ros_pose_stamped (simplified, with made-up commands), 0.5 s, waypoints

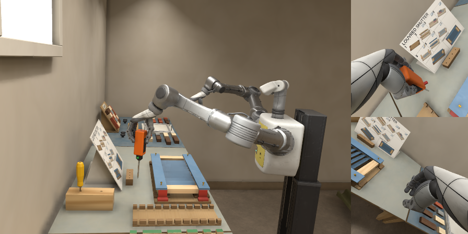R 493 -400 1137, 0 0 -100, 98 21 0, 18, tips 16 34 134, 26 68 135, 7 68 135, -11 43 71. L 713 355 1128, 0 1 -100, -98 21 0, 36, tips 14 -24 134, 25 -76 135, 6 -77 135, -12 -74 131. Base. Camera 484 1606 1475, 7 -98 -18, -99 -8 6
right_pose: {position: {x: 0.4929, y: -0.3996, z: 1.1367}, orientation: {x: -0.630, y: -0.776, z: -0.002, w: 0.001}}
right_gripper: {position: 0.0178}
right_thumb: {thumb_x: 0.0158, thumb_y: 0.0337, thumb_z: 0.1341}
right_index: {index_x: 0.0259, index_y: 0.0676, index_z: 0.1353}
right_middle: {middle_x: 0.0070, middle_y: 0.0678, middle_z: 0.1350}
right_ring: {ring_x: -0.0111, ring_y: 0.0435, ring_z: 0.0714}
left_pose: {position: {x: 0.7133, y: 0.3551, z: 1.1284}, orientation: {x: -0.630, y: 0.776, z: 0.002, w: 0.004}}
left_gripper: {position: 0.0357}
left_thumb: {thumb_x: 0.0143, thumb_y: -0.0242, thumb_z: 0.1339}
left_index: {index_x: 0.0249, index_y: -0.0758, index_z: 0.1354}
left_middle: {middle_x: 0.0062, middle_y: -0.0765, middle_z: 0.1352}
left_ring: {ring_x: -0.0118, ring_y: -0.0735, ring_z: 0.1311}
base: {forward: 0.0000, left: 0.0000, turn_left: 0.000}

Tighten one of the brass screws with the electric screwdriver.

right_pose: {position: {x: 0.4931, y: -0.4001, z: 1.1364}, orientation: {x: -0.630, y: -0.776, z: -0.002, w: 0.001}}
right_gripper: {position: 0.0183}
right_thumb: {thumb_x: 0.0156, thumb_y: 0.0337, thumb_z: 0.1348}
right_index: {index_x: 0.0260, index_y: 0.0684, index_z: 0.1353}
right_middle: {middle_x: 0.0070, middle_y: 0.0680, middle_z: 0.1350}
right_ring: {ring_x: -0.0111, ring_y: 0.0435, ring_z: 0.0715}
left_pose: {position: {x: 0.6261, y: 0.3082, z: 1.1305}, orientation: {x: -0.531, y: 0.847, z: 0.003, w: -0.004}}
left_gripper: {position: 0.0214}
left_thumb: {thumb_x: 0.0182, thumb_y: -0.0645, thumb_z: 0.1183}
left_index: {index_x: 0.0223, index_y: -0.0514, index_z: 0.1275}
left_middle: {middle_x: 0.0059, middle_y: -0.0642, middle_z: 0.1311}
left_ring: {ring_x: -0.0114, ring_y: -0.0682, ring_z: 0.1295}
base: {forward: 0.0000, left: 0.0006, turn_left: 0.000}
